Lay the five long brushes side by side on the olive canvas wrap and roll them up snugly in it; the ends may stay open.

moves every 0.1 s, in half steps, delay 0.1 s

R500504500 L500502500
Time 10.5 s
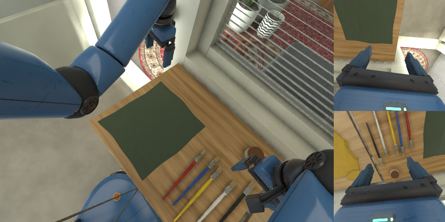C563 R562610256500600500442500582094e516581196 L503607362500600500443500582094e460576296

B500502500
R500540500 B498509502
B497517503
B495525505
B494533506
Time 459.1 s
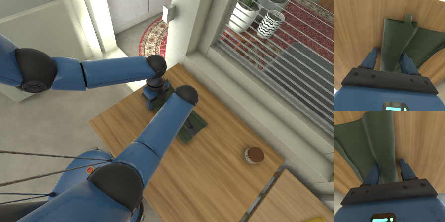C563 R521666320494600506424500436055e483586254 L504665342505600494577500564063e430587317

R498542499 L501542498
R498544499 L501542498
R500544500 L500542500
L500542500
hold
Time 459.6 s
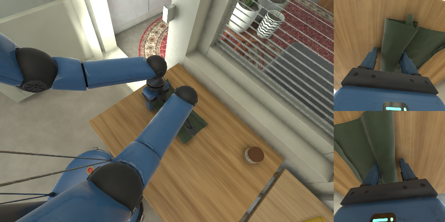C563 R520666320494600506424499436055e483586254 L504665342505600494577500564063e431587317

hold
hold
R502540501500500500495 L500540500502500501496
R501542503500500500491 L500540500502500501494
R503542503 L502542501
R503542503 L501542503498500499504
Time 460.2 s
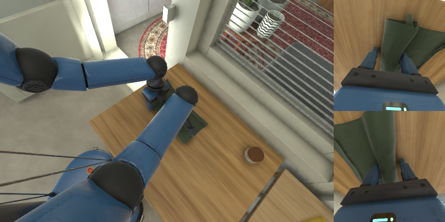C563 R521667321494600506424500436049e483586254 L504666342505600494577500564063e431586317

hold
L500540500
hold
hold
L500540500500500500497
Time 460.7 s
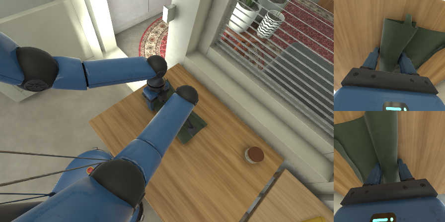C563 R521667321494600506424499436046e484585255 L504666342505600494577500564057e431586317

L500540500500500500509
L500540500500500500497
hold
hold
hold
hold
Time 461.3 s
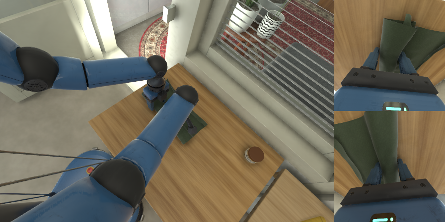C563 R521667321494600506424500436046e484585255 L504666342505600494577500564056e431586317

hold
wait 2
R502538501500500500497
R504538501500500500509
R503540503
hold
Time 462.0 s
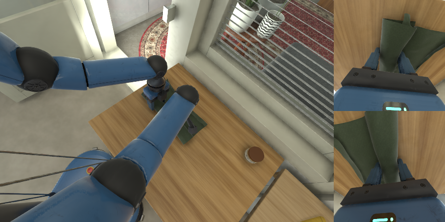C563 R522667321494600506424499436046e484585255 L504666342505600494577500564051e431586317

R500540500500500500497
hold
hold
L498540499500500500497
L498540499499500502496
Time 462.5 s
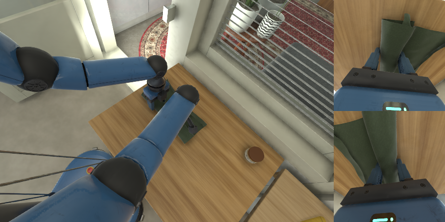C563 R522667322494600506424499435042e484585256 L504666342505600494577500564051e431586317

L500540500499500502509
L500540500
R500540500500500500497 L498540499500500500497
R500538500500500500496
R500538500500500500509
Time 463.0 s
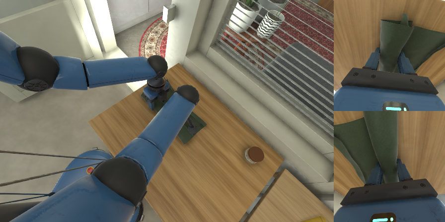C563 R522667322494600506424499435041e484585256 L504666342505600494577500564050e432586317

hold
hold
R500540500500500500497
hold
L500540500500500500496
